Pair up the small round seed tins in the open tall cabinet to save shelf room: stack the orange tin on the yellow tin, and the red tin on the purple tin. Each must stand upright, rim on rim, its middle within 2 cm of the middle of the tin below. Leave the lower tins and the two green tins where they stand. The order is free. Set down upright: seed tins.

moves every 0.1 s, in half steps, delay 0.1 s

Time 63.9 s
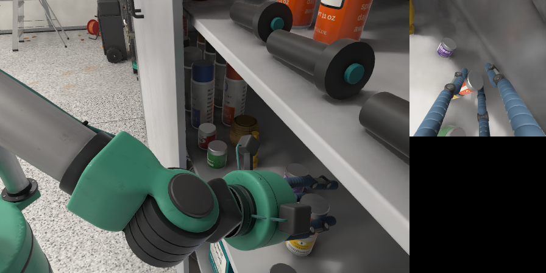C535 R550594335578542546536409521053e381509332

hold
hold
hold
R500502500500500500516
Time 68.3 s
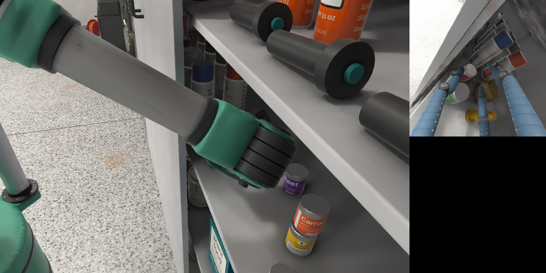C535 R507596399480541589492409540069e406511337

R486528548
R488532539500496500500
R488532529
R494530523
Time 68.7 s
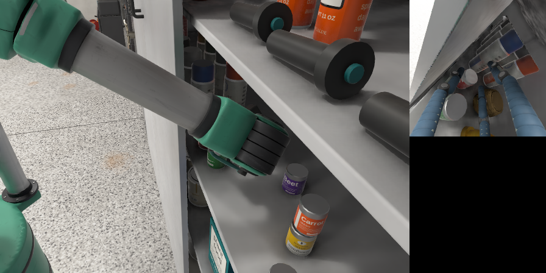C535 R504602409476541588489409540069e408512340

R493526519
R494520516
R495514511
hold
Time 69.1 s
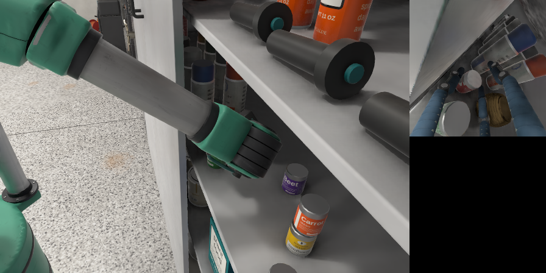C535 R503607413475541588489409540069e410514341

hold
hold
R500500500498500501483
hold
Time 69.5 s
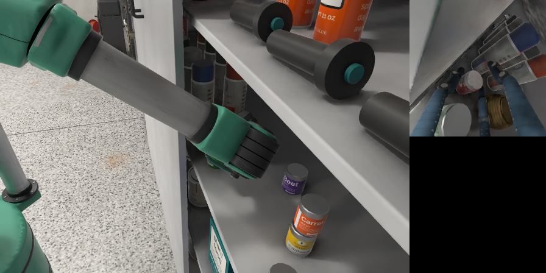C535 R502608414476541588489409540069e410514341

R500498500500500500500
hold
hold
hold
